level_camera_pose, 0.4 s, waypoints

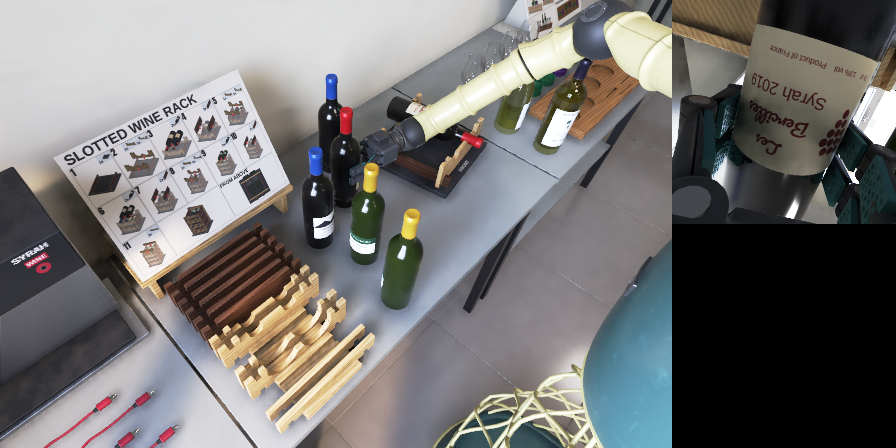R 25 779 834, -82 0 -57, 57 0 -82, 73. Base. Camera 1708, 0 77 63, 100 0 0
R506695458418500443557500418073 B500500500

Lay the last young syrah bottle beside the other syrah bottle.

R506680459418500443557500418063
